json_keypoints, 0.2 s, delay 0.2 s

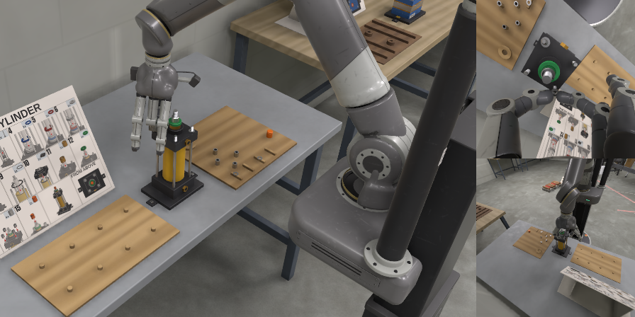R 621 65 218, 0 -1 -100, -53 85 -1, 4, tips 0 -16 158, 30 101 174, 0 12 160, -30 100 173. Base. Camera -253 967 1101, 44 -65 -62, -78 -62 10
{"arm": {"points": [620.1, 66.5, 337.8, 626.9, 55.1, 217.9, 614.1, 75.8, 217.7], "thumb": [0.0, -16.1, 157.5], "index": [30.3, 100.6, 173.6], "middle": [0.0, 11.5, 159.8], "ring": [-30.3, 99.6, 173.4]}, "base": [0.0, 0.0, 0.000]}

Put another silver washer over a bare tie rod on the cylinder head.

{"arm": {"points": [621.6, 66.4, 330.6, 627.3, 56.9, 210.7, 616.8, 73.9, 210.5], "thumb": [0.0, -13.6, 156.1], "index": [30.3, 100.5, 173.7], "middle": [0.0, 8.2, 158.2], "ring": [-30.3, 99.7, 173.4]}}
